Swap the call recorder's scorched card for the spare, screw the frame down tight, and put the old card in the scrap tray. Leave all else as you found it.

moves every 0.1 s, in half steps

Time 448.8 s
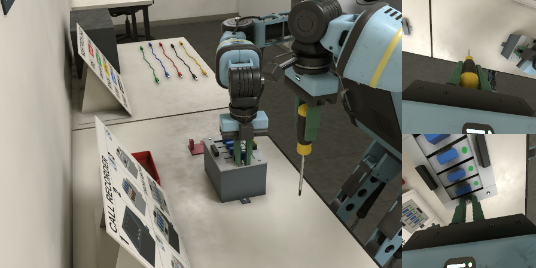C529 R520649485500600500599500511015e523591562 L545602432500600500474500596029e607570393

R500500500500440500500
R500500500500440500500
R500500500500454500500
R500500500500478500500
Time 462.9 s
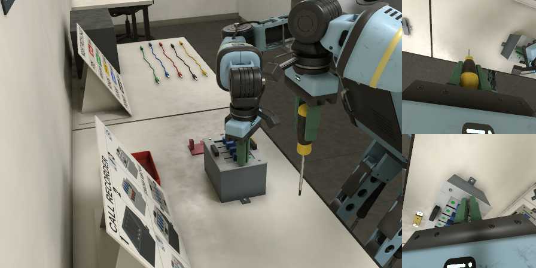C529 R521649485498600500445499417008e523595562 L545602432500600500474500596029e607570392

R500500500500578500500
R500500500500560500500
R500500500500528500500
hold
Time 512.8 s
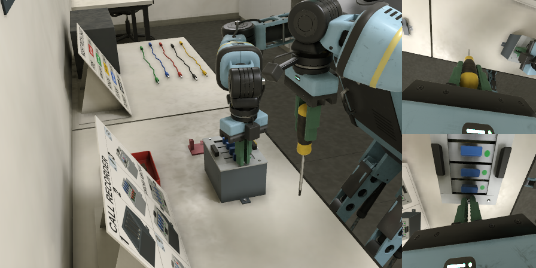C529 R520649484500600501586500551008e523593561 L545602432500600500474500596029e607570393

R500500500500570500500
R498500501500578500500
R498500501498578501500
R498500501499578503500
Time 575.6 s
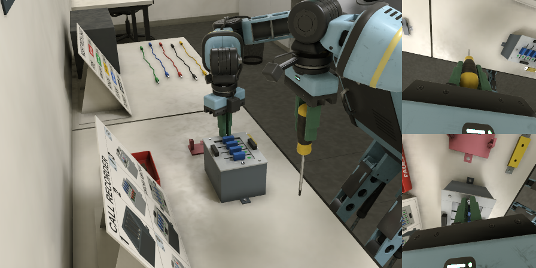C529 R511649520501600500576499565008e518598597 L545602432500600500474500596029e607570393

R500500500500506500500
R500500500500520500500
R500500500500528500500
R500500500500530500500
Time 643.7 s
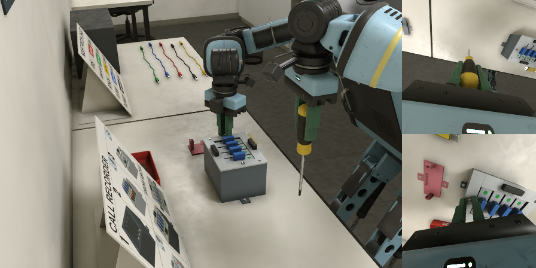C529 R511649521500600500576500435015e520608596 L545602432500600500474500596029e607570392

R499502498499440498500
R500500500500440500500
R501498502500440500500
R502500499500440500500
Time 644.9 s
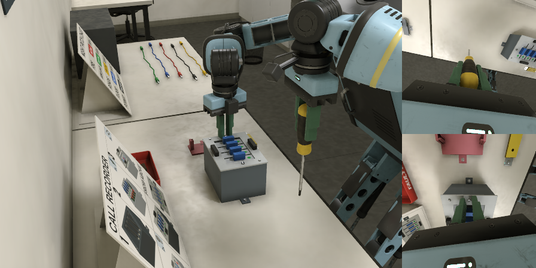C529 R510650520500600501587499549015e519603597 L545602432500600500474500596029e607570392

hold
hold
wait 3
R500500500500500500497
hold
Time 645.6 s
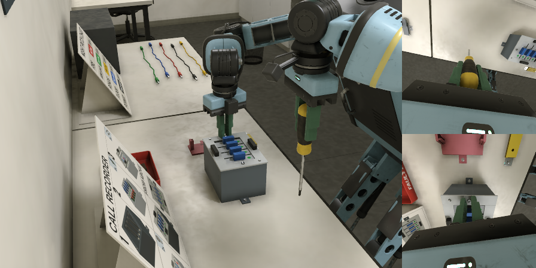C529 R510650520500600501587499549012e519603597 L545602432500600500474500596029e607570392

R500500500500500500497
hold
R499500498498500501497
hold
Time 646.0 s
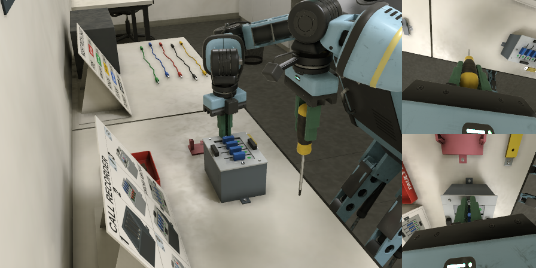C529 R510650520500600500587500549008e519603597 L545602432500600500474500596029e607570393

hold
R500500500
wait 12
R500500500502514499500
R502500499502546499500
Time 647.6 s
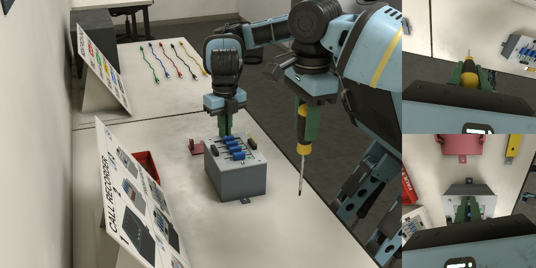C529 R510650520500600500589500545008e519604597 L545602432500600500474500596029e607570392

R502500499500570500500
R502500499498576501500
R500500500500578500500
R500500500499578498500
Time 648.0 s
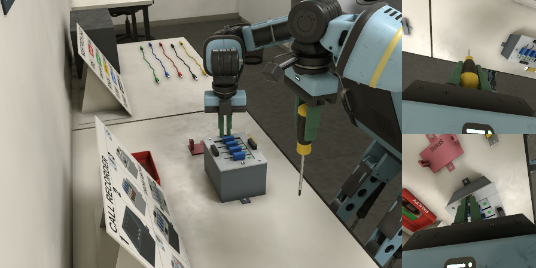C529 R511650521500600500600500490008e519606596 L545602432500600500474500596029e607570393

R500500500500578500500
R500500500500578500500
R500500500500578500500
R500500500500578500500
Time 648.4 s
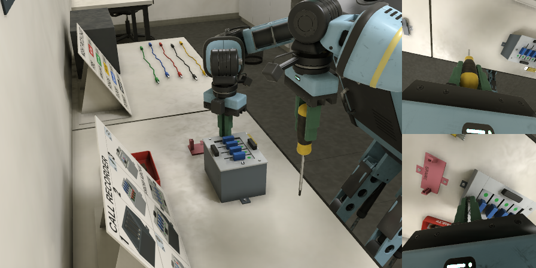C529 R511650521501600500577499436008e520608596 L545602432500600500474500596029e607570393

R500500500500578500500
R500500500500578500500
R500500500500578500500
R500500500500578500500
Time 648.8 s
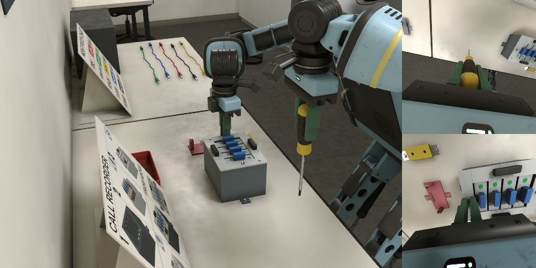C529 R511650521501600499534499406008e521611595 L545602432500600500474500596029e607570392

R500500500500578500500
R500500500500578500500
R500500500500578500500
R500500500500578500500
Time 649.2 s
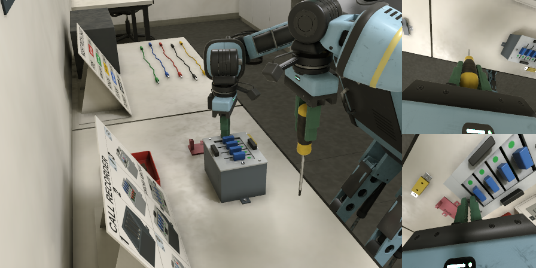C529 R511650521500600499468499405008e522614595 L545602432500600500474500596029e607570392

R500500500500578500500
R500500500500578500500
R499500498499578498500
R500500500499562498500
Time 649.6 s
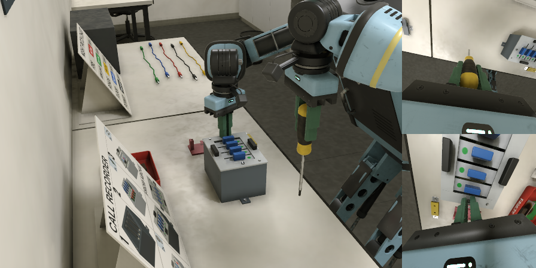C529 R511650520500600499420499440008e523617594 L545602432500600500474500596029e607570392

R500500500500532500500
hold
hold
R500500500500500500507
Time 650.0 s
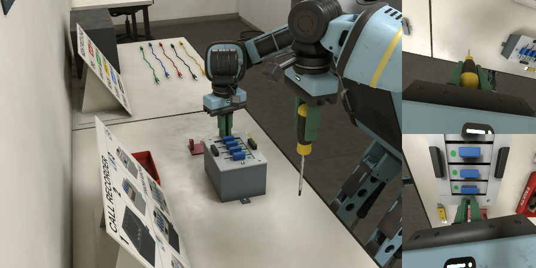C529 R511650520500600499412499452008e523618593 L545602432500600500474500596029e607570392

hold
hold
hold
hold
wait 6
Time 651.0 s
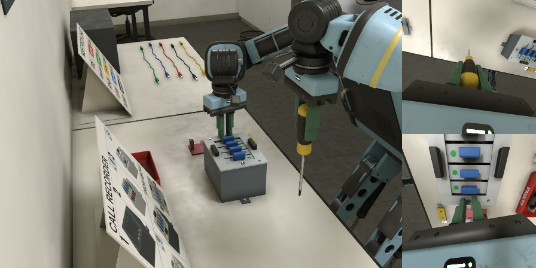C529 R511650520500600499412499452015e523618593 L545602432500600500474500596029e607570392

R500500500500488500500
R500500500500464500500
R500500500500446500500
R501500502500440500500
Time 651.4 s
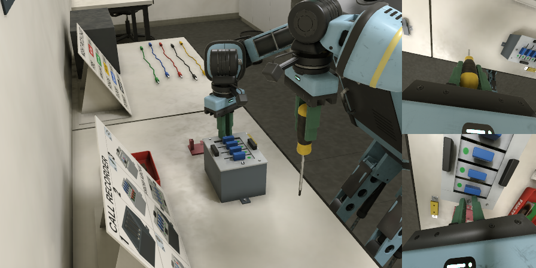C529 R511650520500600499430499428015e522616594 L545602432500600500474500596029e607570392

R501500502500440500500
R500500500500438500500
R498500501500438500500
R498500501500440500500
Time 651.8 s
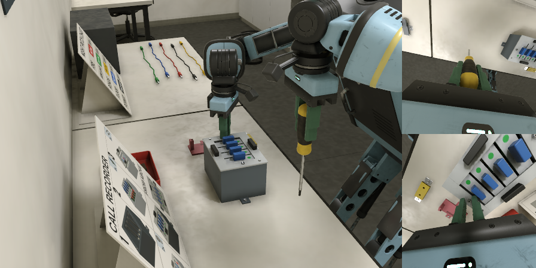C529 R511650521501600499465499406015e522614595 L545602432500600500474500596029e607570392

R500500500500440500500
R500500500500440500500
R500500500498440501500
R500500500498440501500
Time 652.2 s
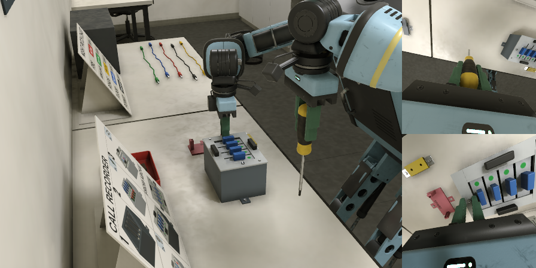C529 R511650521501600499511499401015e521611595 L545602432500600500474500596029e607570392

R501500502501440502500
R500498500501440502500
R500500500500440500500
R500500500500440500500
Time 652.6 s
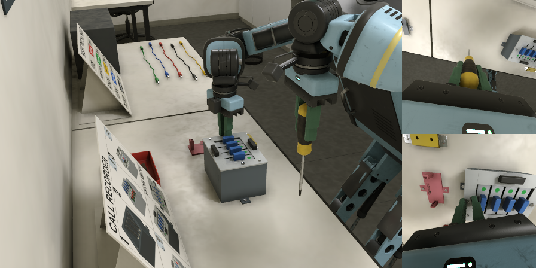C529 R511650521500600500559499419015e520609596 L545602432500600500474500596029e607570392

R500500500500440500500
R500500500500440500500
R502500499500440500500
R502500499500440500500
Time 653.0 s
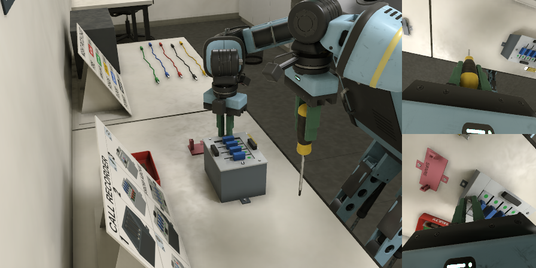C529 R511650521500600500589500454015e520607596 L545602432500600500474500596029e607570392

R500500500500440500500
R498500501500440500500
R500500500500440500500
R500500500500440500500
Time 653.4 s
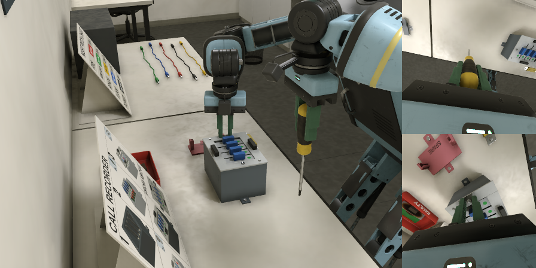C529 R511650520500600500600500499015e519606596 L545602432500600500474500596029e607570392

R500500500500438500500
R500500500500440500500
R500500500500440500500
R499498498500452500500
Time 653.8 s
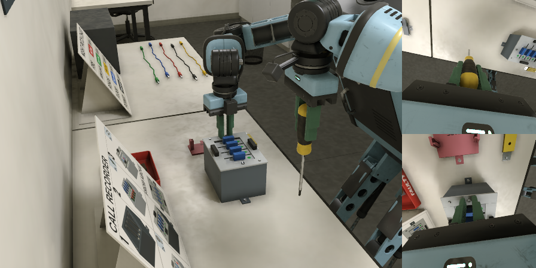C529 R511650520500600500592500538015e519604597 L545602432500600500474500596029e607570392

R497498499500476500500
R500500500
R500502500500500500500
hold
R500500500
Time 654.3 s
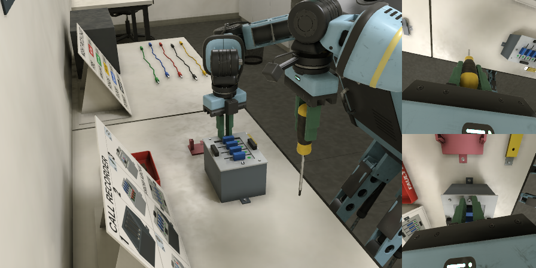C529 R510650520500600500588500548015e519603596 L545602432500600500474500596029e607570392

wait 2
R500500500500500500497
hold
R500500500500500500497
hold
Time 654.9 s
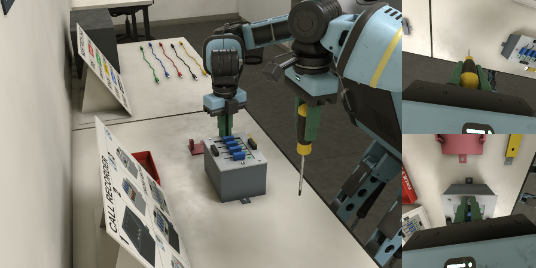C529 R511650520500600500588500548008e519604596 L545602432500600500474500596029e607570392

R498500501500500500497
hold
hold
hold
R500500500
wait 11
R500500500500514500500
